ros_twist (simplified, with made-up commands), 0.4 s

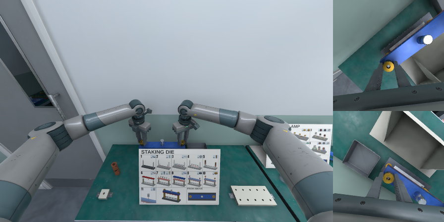R 652 -106 982, 1 0 -100, -44 90 -1, 33. L 658 150 982, 0 0 -100, -52 -86 -1, 33. Base. Camera 147 0 1554, 84 -1 -55, -1 -100 0

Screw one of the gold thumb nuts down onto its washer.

right_twist: {linear: {x: 0.000, y: 0.000, z: 0.000}, angular: {x: 0.00, y: 0.00, z: 0.00}}
right_gripper: {position: 0.029}
left_twist: {linear: {x: 0.000, y: 0.000, z: -0.003}, angular: {x: 0.00, y: 0.00, z: 0.00}}
left_gripper: {position: 0.051}
cmd_vel: {linear: {x: 0.000, y: 0.000}, angular: {z: 0.000}}
